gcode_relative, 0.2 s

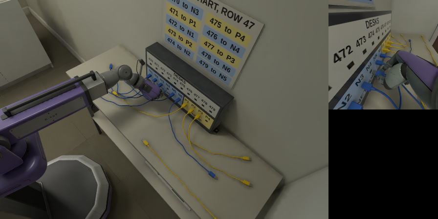R 743 -11 82, 62 14 -77, 22 -97 0, 0, tips 17 37 121, 17 61 122, 7 33 70, -8 28 65, -17 31 57. Base. Camera 379 -552 873, 33 46 -82, 85 -52 5

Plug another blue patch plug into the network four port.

G91 G1 X2.2 Y-0.1 Z0.6 A-0.4 B1.3 C-0.2 S0.0
